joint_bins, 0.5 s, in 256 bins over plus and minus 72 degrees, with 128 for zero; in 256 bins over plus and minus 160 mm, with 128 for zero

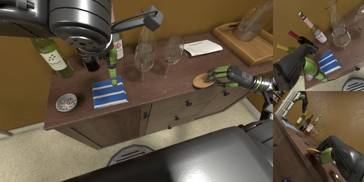R joints -18 32 56 100 115 -88 -67, 315 -434 53, 50 49 -71, 52 49 70, 3, tips 15 38 123, 21 55 124, 4 56 124, -12 56 121, -28 56 109. L joints 119 16 -88 121 83 -94 105, 360 -17 210, 0 0 -100, -100 0 0, 96, tips 15 12 123, 21 -106 124, 4 -106 125, -13 -107 122, -28 -104 102. Torso joints 316. Camera 88 -22 472, 53 -15 -83, -28 -96 0

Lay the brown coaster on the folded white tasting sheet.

137 136 124 132 115 149 147 1 129 129 127 128 128 128 128 127 128 128 128 128 128 127 128 128 128 128 128 128 128 128 255 128 128 128 128 128 128 128 128 128 128 128 128 128 128 128 128
